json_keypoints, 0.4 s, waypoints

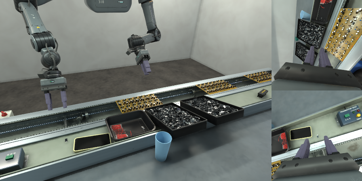R 655 -417 161, 54 -3 -84, -13 -99 -4, 50. L 521 80 197, 75 3 -66, -65 -9 -75, 20. Base. Camera 1331 -337 595, -80 34 -50, 38 92 2
{"right": {"points": [590.8, -413.3, 262.2, 659.8, -382.8, 162.5, 650.5, -452.0, 159.4]}, "left": {"points": [430.1, 76.3, 275.7, 507.4, 78.5, 181.7, 533.8, 82.0, 212.2]}, "base": [0.0, 0.0, 0.000]}

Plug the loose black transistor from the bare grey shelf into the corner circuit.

{"right": {"points": [631.3, -411.0, 231.8, 705.4, -375.6, 137.6, 705.3, -445.5, 137.2]}, "left": {"points": [425.4, 7.4, 265.3, 514.5, 5.9, 182.4, 536.7, 4.0, 216.1]}, "base": [0.0, 0.1, 0.000]}
